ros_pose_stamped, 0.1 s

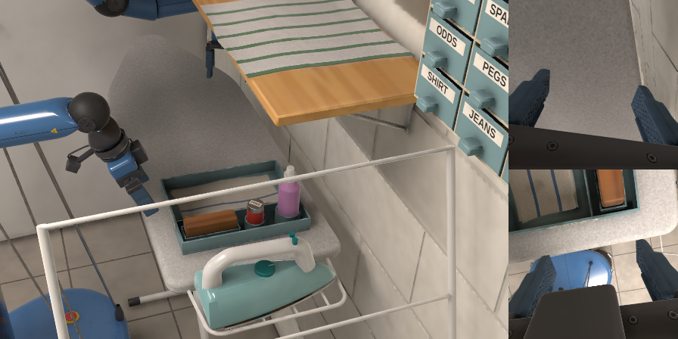R 300 -243 997, 39 1 -92, 4 -100 0, 94. L 597 258 961, -11 -22 -97, 90 -44 0, 94. Base. Camera 194 -1385 1890, 23 77 -59, 96 -27 2
right_pose: {position: {x: 0.2996, y: -0.2429, z: 0.9969}, orientation: {x: -0.980, y: -0.018, z: -0.200, w: 0.003}}
right_gripper: {position: 0.0940}
left_pose: {position: {x: 0.5974, y: 0.2579, z: 0.9613}, orientation: {x: 0.841, y: 0.527, z: -0.105, w: 0.065}}
left_gripper: {position: 0.0936}
base: {forward: 0.0000, left: 0.0000, turn_left: 0.000}

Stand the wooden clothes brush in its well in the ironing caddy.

finished: true
